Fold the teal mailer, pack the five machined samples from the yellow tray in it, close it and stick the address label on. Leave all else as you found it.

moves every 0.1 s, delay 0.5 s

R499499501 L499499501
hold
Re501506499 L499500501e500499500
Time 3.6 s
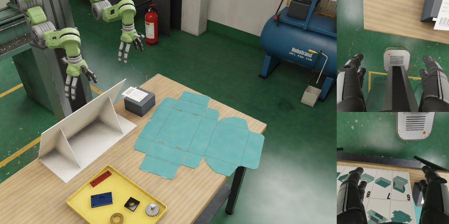C542 R401711526501600499552500586126t518426647i518574647m482574647r482426647e352671580 L452711601498600501449500414126t518574647i518426647m482426647r482574647e408675657

Le500500500
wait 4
B500502498
B499508493
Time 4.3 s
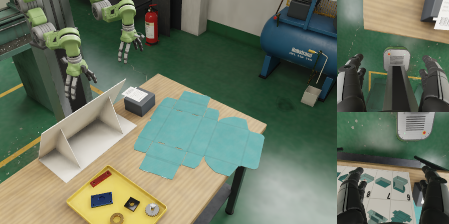C542 R401711526501600499552501586126t518426647i518574647m482574647r482426647e352672579 L451712601498600501449500414126t518574647i518426647m482426647r482574647e408675657

B498515485
B497523478
B497530471
B497537465
B496543459
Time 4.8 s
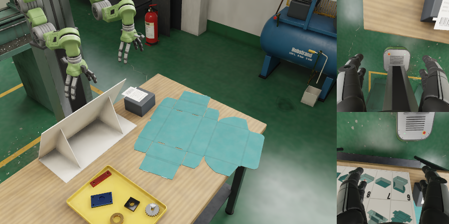C542 R400711526501600499552500585126t518426647i518574647m482574647r482426647e352672579 L452711601498600501448500414126t518574647i518426647m482426647r482574647e408675657

B496549453
B496554448
B496559443
B495563440
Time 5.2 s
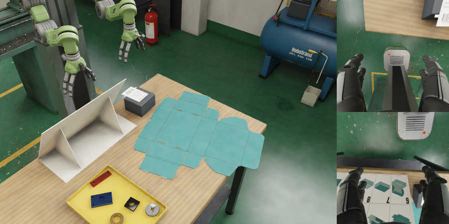C542 R397711534501600499559500581126t518426647i518574647m482574647r482426647e353672592 L454711604498600501441500419126t518574647i518426647m482426647r482574647e415675664

B495566436
B495568434
B495570433
B495572431
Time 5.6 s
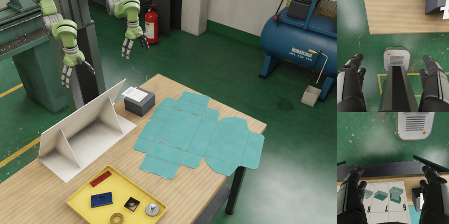C542 R392711549501600499570500572126t518426647i518574647m482574647r482426647e357672612 L459711610498600502430500428126t518574647i518426647m482426647r482574647e429675675

B496572431
B496571432
B496570433
B495567436
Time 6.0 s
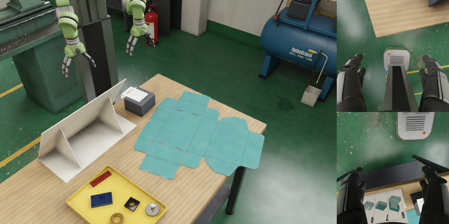C542 R389710569501600499582500557126t518426647i518574647m482574647r482426647e367672638 L466711617499600502418500442126t518574647i518426647m482426647r482574647e449675686

B495564439
B495560442
B496555446
B496549452
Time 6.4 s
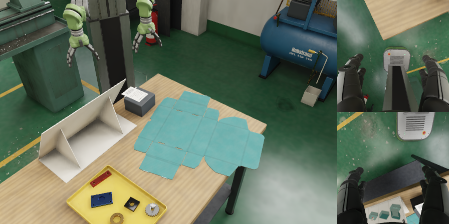C542 R391710590500600498592500540126t518426647i518574647m482574647r482426647e382672662 L476711622499600502409500459126t518574647i518426647m482426647r482574647e472675693

B496545457
B497539463
B497532469
B497524477
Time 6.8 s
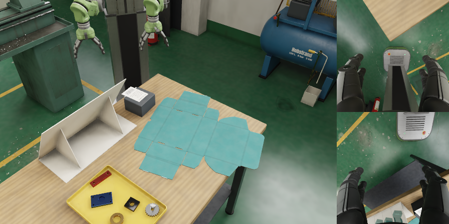C542 R396710608500600498597501524126t518426647i518574647m482574647r482426647e398672680 L485711625499600502403500475126t518574647i518426647m482426647r482574647e493675695

B498517484
B499510491
B500504496
B500504497
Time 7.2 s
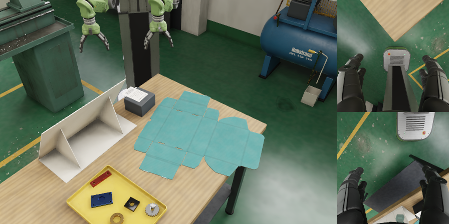C542 R400710618499600498599501514126t518426647i518574647m482574647r482426647e411672690 L491711626499600502401500486126t518574647i518426647m482426647r482574647e506675695

B501509494
B502516490
B503522487
B504528483
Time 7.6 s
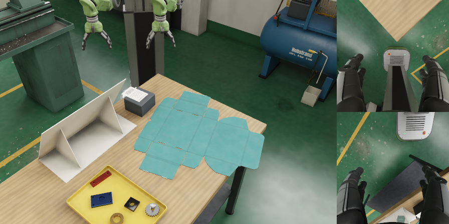C542 R402710621499600499599501510126t518426647i518574647m482574647r482426647e415672693 L492711626499600502401500489126t518574647i518426647m482426647r482574647e510675695

B505534480
B506539477
B506543474
R500500500 B507547470
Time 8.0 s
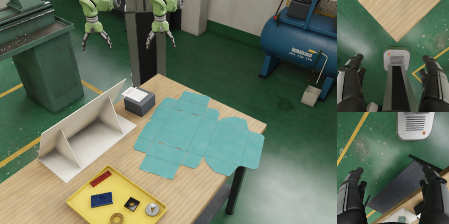C542 R403711622500600499600500508126t518426647i518574647m482574647r482426647e418672693 L493711625500600502400500491126t518574647i518426647m482426647r482574647e513675694

B508552468
B508556466
B509560464
B510563462
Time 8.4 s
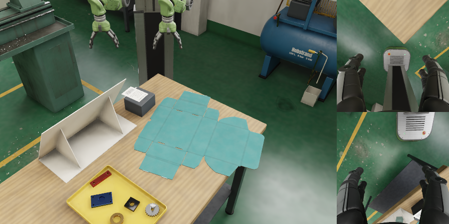C542 R414711626500600499600500502126t518426647i518574647m482574647r482426647e434672696 L505711623500600502400500498126t518574647i518426647m482426647r482574647e529675689

B510566460
B510568458
B511569457
B512570457
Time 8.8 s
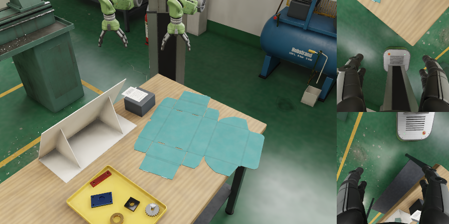C542 R428711630500600499600500492126t518426647i518574647m482574647r482426647e454672697 L518711618500600502400500508126t518574647i518426647m482426647r482574647e549675682

B512571457
B512573456
B511572456
B511571456
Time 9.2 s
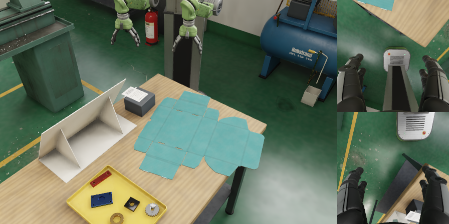C542 R446711633499600499598500480126t518426647i518574647m482574647r482426647e480672697 L534711610500600502402500519126t518574647i518426647m482426647r482574647e572675670

B511570457
B511569458
B510567459
B510565460
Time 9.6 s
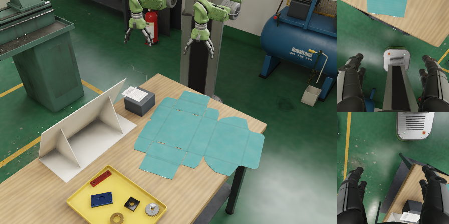C542 R465711633499600499595500468126t518426647i518574647m482574647r482426647e507672692 L550711600501600502405500531126t518574647i518426647m482426647r482574647e595675655

B510561462
B509557465
B508554467
B507550470
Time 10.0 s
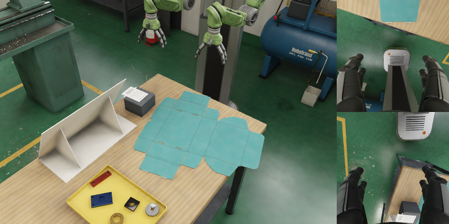C542 R484711631499600499590501457126t518426647i518574647m482574647r482426647e532672685 L563711588501600502410500543126t518574647i518426647m482426647r482574647e615675637

B507546472
B506541475
B505536478
B504531482
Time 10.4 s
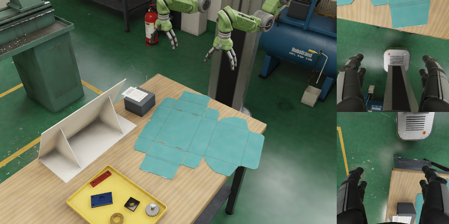C542 R499711628499600499585501448126t518426647i518574647m482574647r482426647e553672677 L574711577501600502414500552126t518574647i518426647m482426647r482574647e630675621

B503525485
B503519488
B502513491
B501508495
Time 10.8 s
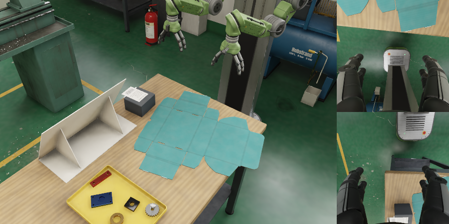C542 R510710625499600499581501442126t518426647i518574647m482574647r482426647e567672669 L581711568501600502418500558126t518574647i518426647m482426647r482574647e640675608

B500504498
B499505497
B498510493
B497518489
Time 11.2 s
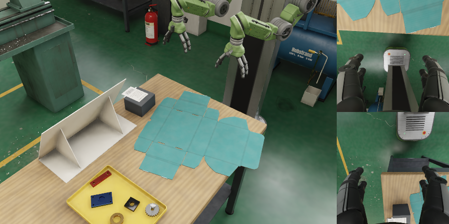C542 R515710623499600499579501439126t518426647i518574647m482574647r482426647e573672665 L584711564501600502421500561126t518574647i518426647m482426647r482574647e644675601

B496525485
B495531481
B494537476
B493542473
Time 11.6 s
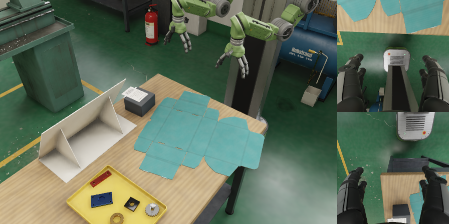C542 R516711623499600499578500438126t518426647i518574647m482574647r482426647e576672665 L584711564502600502421500562126t518574647i518426647m482426647r482574647e646675600

B492547470
B492552467
B491556464
B491560461
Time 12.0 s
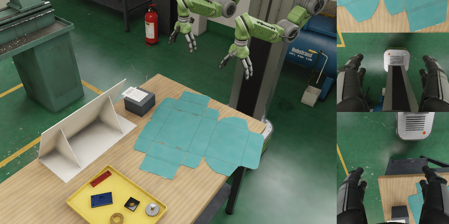C542 R526711623499600499575501434126t518426647i518574647m482574647r482426647e587672661 L591711559501600502425500566126t518574647i518426647m482426647r482574647e654675593

B490564459
B490567457
B490569456
B490571455
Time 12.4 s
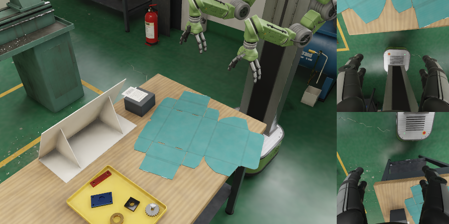C542 R542711622499600499569500427126t518426647i518574647m482574647r482426647e607672655 L601711553502600501431500573126t518574647i518426647m482426647r482574647e667675580

B490572454
B490572454
B490572454
B490571455
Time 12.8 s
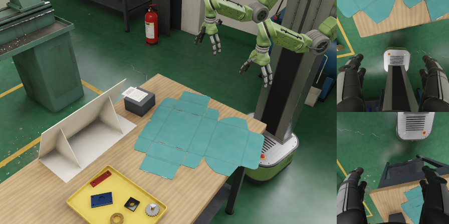C542 R563711619499600499559500419126t518426647i518574647m482574647r482426647e631672643 L613711543502600501440500580126t518574647i518426647m482426647r482574647e681675562

B490570455
B490568457
B490565458
B491562460
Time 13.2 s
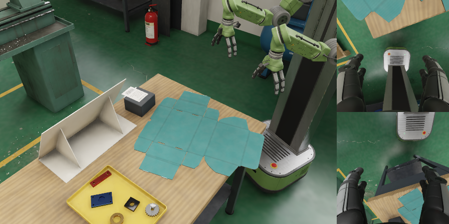C542 R585711612498600500548500412126t518426647i518574647m482574647r482426647e656672627 L625711530502600501451500587126t518574647i518426647m482426647r482574647e695675540

B491559463
B492554466
B492549468
B493544471
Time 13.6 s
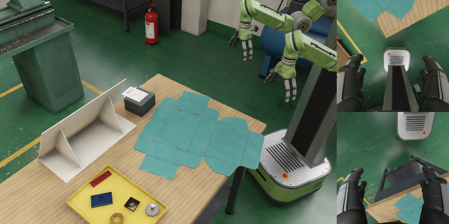C542 R605710603498600500537501407126t518426647i518574647m482574647r482426647e677672609 L634711517502600501463500593126t518574647i518426647m482426647r482574647e705675518

B493539475
B495533479
B496527483
B496521487
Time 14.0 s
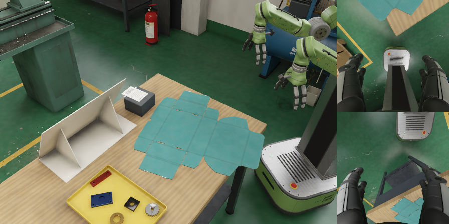C542 R620710594498600500527501404126t518426647i518574647m482574647r482426647e692672593 L640711505502600501472500596126t518574647i518426647m482426647r482574647e711675499

B497515491
B499508495
hold
hold
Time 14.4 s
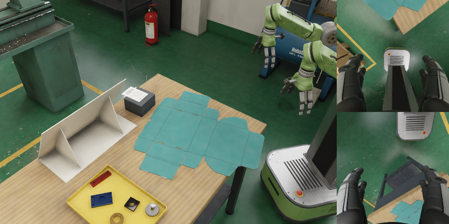C542 R629710587498600500521501402126t518426647i518574647m482574647r482426647e701672582 L644711498502600501478500598126t518574647i518426647m482426647r482574647e714675487

hold
hold
hold
hold
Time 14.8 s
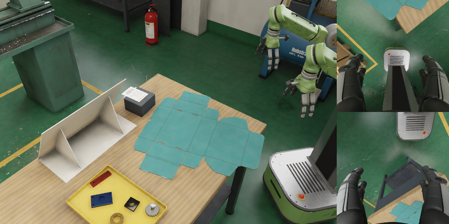C542 R632710585498600500519501402126t518426647i518574647m482574647r482426647e704672579 L645711495502600501480500598126t518574647i518426647m482426647r482574647e714675484

hold
B501503497
B503509492
B506517485
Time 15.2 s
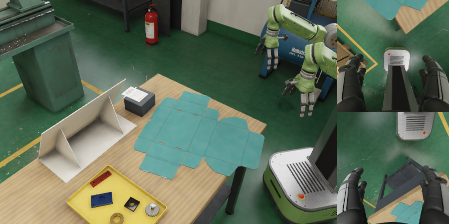C542 R631711586499600500519500402126t518426647i518574647m482574647r482426647e703672579 L644711496502600500480500598126t518574647i518426647m482426647r482574647e714675484

B508524479
B511530474
B513537469
B516543463
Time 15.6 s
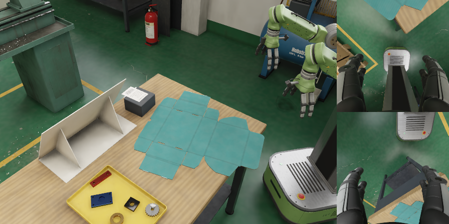C542 R632711586499600500519500402126t518426647i518574647m482574647r482426647e704672578 L644711496502600500481500598126t518574647i518426647m482426647r482574647e714675483

B518548457
B520553453
B522557449
B524561446
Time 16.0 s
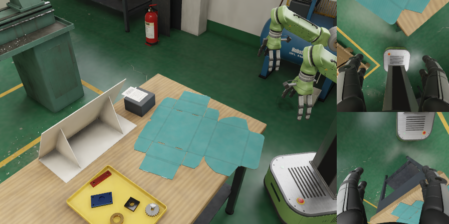C542 R634711580498600500512500401126t518426647i518574647m482574647r482426647e705672567 L640711489502600500488500599126t518574647i518426647m482426647r482574647e708675472

B525564443
B526567441
B527569439
B528570438
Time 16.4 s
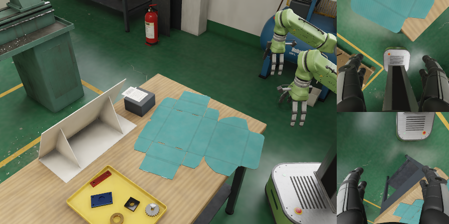C542 R637711570499600500498500400126t518426647i518574647m482574647r482426647e706672548 L631711480502600500501500600126t518574647i518426647m482426647r482574647e696675453

B528571437
B528570438
B528569438
B527568440
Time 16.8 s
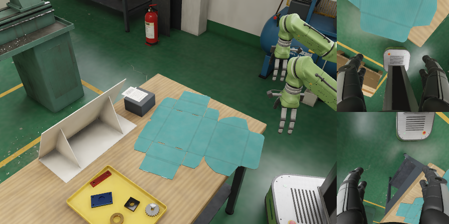C542 R638711557499600501482500402126t518426647i518574647m482574647r482426647e702672524 L617711469502600500518500598126t518574647i518426647m482426647r482574647e678675432

B526566442
B524563445
B523559448
B521555451
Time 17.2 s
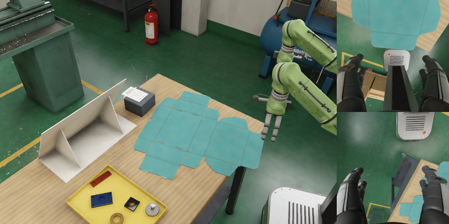C542 R637710543499600501465501406126t518426647i518574647m482574647r482426647e695672500 L601711460502600499535500594126t518574647i518426647m482426647r482574647e654675413

B519550455
B516544460
B514539466
B512533471
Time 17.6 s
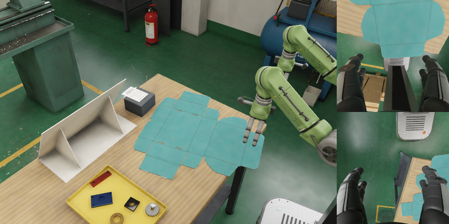C542 R634710531499600501450501413126t518426647i518574647m482574647r482426647e684672479 L585711455502600499549500587126t518574647i518426647m482426647r482574647e630675400

B510527477
B507519483
B504513489
hold
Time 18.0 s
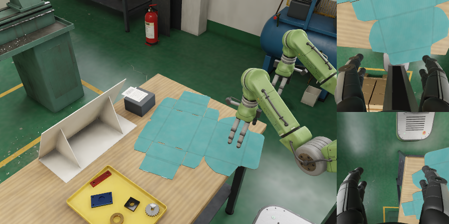C542 R631711523499600501440501420126t518426647i518574647m482574647r482426647e675672465 L573712453502600499559500581126t518574647i518426647m482426647r482574647e612675393

hold
hold
hold
hold
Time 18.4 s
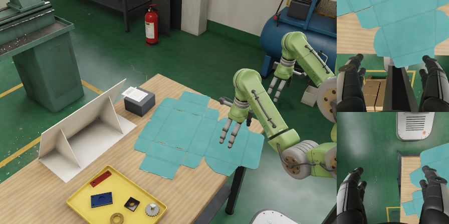C542 R629710519500600501436501423126t518426647i518574647m482574647r482426647e670672459 L567712452502600499564500577126t518574647i518426647m482426647r482574647e603675391

hold
hold
hold
hold
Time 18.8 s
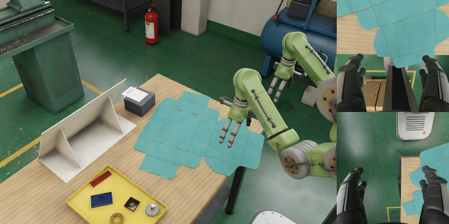C542 R630711519499600501436500423126t518426647i518574647m482574647r482426647e670672459 L568711453502600499564500577126t518574647i518426647m482426647r482574647e603675390

hold
hold
L499500498
L496501497499501502500
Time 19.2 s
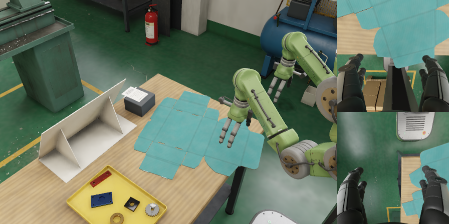C542 R629711519499600501436501423126t518426647i518574647m482574647r482426647e670672459 L568711452502600499564500577126t518574647i518426647m482426647r482574647e603675390

L492503495499502503500
L489504494498503505500
L485505492498504506500
L482506491497506507500
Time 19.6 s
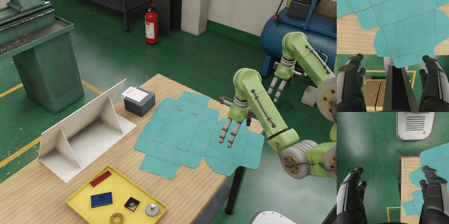C542 R629711519499600501436500423126t518426647i518574647m482574647r482426647e670672459 L568711452502600499564500577126t518574647i518426647m482426647r482574647e603675390

L478507489497506508500e501501496
L476507488496507510500e502500495
L473507487495508511500e502501495
L470507487495510512500e502503495
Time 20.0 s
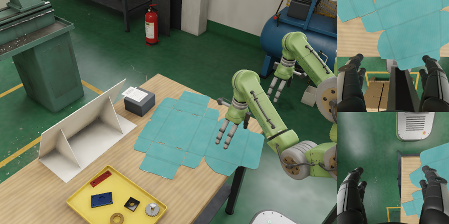C542 R629711519499600501436501423126t518426647i518574647m482574647r482426647e670672459 L563713450496600496567506574126t518574647i518426647m482426647r482574647e603676390

L467506487495511513500e503503494
L465505487494512515500e503503493
L463504487494512516500e504502493
L463504488493514516500e504502493
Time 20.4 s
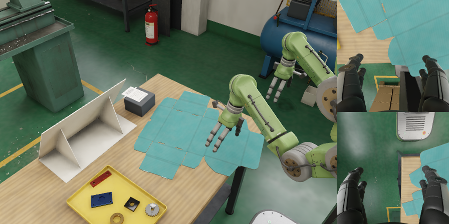C542 R629711519499600501436500423126t518426647i518574647m482574647r482426647e670672459 L552716446483598491572519567126t518574647i518426647m482426647r482574647e603676389

L462503489493515516500e505503492
L462501491493516517500e505504492
L462499494493517518500e506503492
L464498496493518518500e507503491
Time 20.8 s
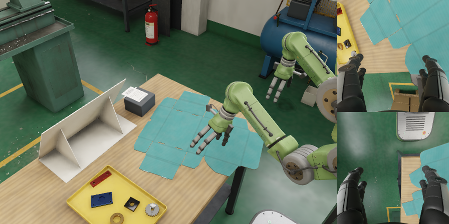C542 R629711519499600501436500423126t518426647i518574647m482574647r482426647e670672459 L537718441463592488577538552126t518574647i518426647m482426647r482574647e604677386

L466498498493519518500e507503491
L469497501492520519500e508503491
L473495504492521519500
L478495507493522519500
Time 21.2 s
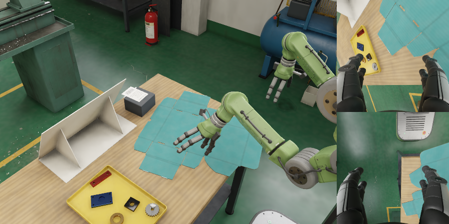C542 R629711519499600501436500423126t518426647i518574647m482574647r482426647e670672459 L520718438441580490575559530126t518574647i518426647m482426647r482574647e606678384

L482495509493522519500
L487495511493523519500
L492494514494523519500
L498494516495524519500
